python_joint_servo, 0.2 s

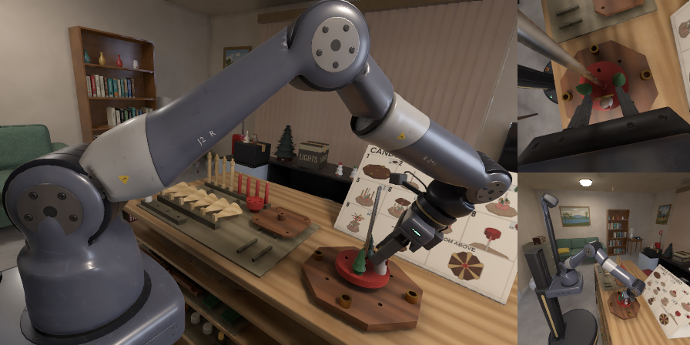R joints 44 62 52 20 88 -140, 491 -311 984, -1 49 -87, 100 2 0, 46. Torso joints 589. Base. Camera -52 -377 1287, 77 57 -30, 61 -79 7
arm.servo_j([0.769, 1.078, 0.909, 0.350, 1.533, -2.442])
arm.gripper.move(0.046)
torso.move(0.589)
base.move(0.000, 0.000, 0.000)

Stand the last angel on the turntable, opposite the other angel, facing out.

arm.servo_j([0.769, 1.070, 0.907, 0.350, 1.542, -2.439])
